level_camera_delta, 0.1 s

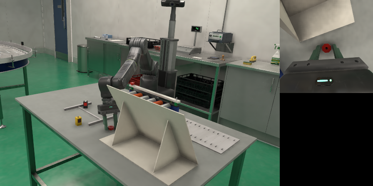R -117 554 1105, 13 97 -23, -86 0 -51, 43. Base. Camera 569, 2 31 95, 100 -6 0

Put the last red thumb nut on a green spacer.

R500499500500500500471
